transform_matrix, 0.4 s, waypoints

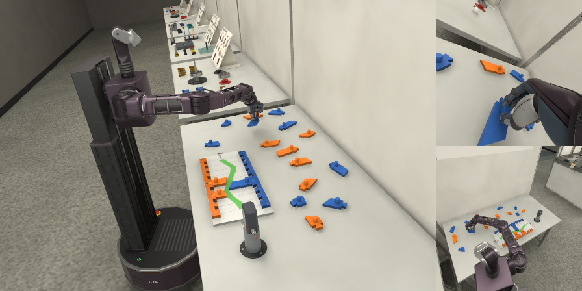R 585 142 66, 0 0 -100, 44 90 0, 9, tips 12 27 104, 21 47 106, 5 49 105, -8 35 48, -17 33 45. Base. Camera 654 -1420 773, -15 87 -47, 99 10 -13
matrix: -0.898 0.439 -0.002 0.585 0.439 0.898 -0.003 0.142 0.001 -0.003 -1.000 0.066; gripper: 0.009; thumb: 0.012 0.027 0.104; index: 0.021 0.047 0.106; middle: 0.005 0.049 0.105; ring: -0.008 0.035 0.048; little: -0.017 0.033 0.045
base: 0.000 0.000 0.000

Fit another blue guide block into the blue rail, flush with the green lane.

matrix: -0.610 0.793 -0.011 0.549 0.792 0.610 0.020 0.012 0.022 0.004 -1.000 0.076; gripper: 0.000; thumb: 0.013 0.036 0.101; index: 0.019 0.042 0.104; middle: 0.005 0.045 0.103
